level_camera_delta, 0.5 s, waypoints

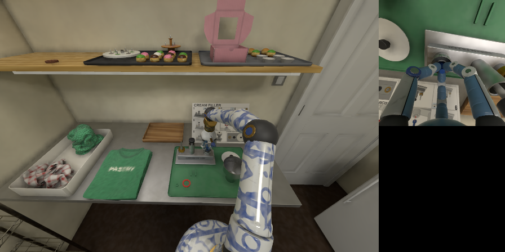R 115 619 596, 0 100 0, -92 0 38, 7, tips 0 -11 146, 10 5 146, -11 6 146. Base. Camera 721, 0 60 80, 100 0 0

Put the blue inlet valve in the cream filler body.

R500500500500500500600t500441504i548528504m454527505 B501500500
